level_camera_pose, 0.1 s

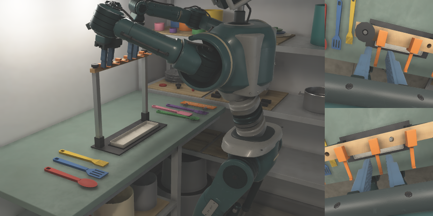R -126 335 1606, -14 99 9, 52 -1 86, 26. L -215 335 1458, -16 98 9, 52 0 86, 26. Base. Camera 694, 0 33 94, 100 0 0
R468584652486599509552499586026 L446584615484598509552500586026 B500500500

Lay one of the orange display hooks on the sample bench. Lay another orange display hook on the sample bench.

R468584652486599509552499586000 L446584615484598510552500585000
